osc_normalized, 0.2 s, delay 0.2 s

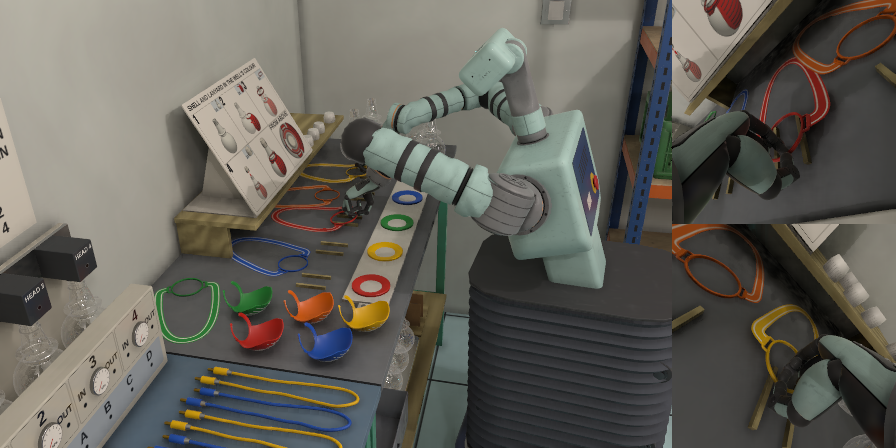R 609 -270 814, 1 0 -100, 100 -1 1, 0, tips 15 32 90, 16 43 91, 6 38 53. L 533 0 813, 0 0 -100, -87 -49 0, 0, tips 16 -36 89, 15 -48 94, 5 -38 52. Base. Camera -48 1399 1596, 37 -80 -47, -92 -40 -5

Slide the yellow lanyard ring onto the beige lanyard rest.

[-0.088, -0.039, 0.001, -0.002, -0.009, 0.044, 1.00, 0.000, 0.000, 0.000, 0.000, 0.000, 0.000, 0.000, 0.000, 0.000, 0.000, 0.000, 0.000, 0.000, 0.000, 0.000, 0.99, 0.000, 0.000, 0.000, 0.000, 0.000, 0.000, 0.000, 0.000, 0.000, 0.000, 0.000, 0.000]
